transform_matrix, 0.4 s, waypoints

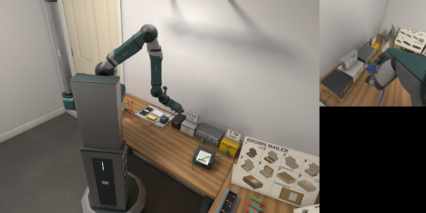R 138 -464 234, 42 -22 -88, -45 -89 0, 5, tips 18 33 106, 19 61 107, 6 45 63. Base. Camera -1012 -366 1005, 84 2 -54, 6 -100 6
matrix: 0.785 -0.451 0.425 0.138 -0.395 -0.892 -0.218 -0.464 0.477 0.003 -0.879 0.234; gripper: 0.005; thumb: 0.018 0.033 0.106; index: 0.019 0.061 0.107; middle: 0.006 0.045 0.063
base: 0.000 0.000 0.000

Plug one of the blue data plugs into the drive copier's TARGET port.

matrix: 0.823 -0.352 0.446 0.188 -0.309 -0.936 -0.168 -0.447 0.476 0.001 -0.879 0.324; gripper: 0.000; thumb: 0.019 0.042 0.102; index: 0.020 0.051 0.102; middle: 0.006 0.046 0.063
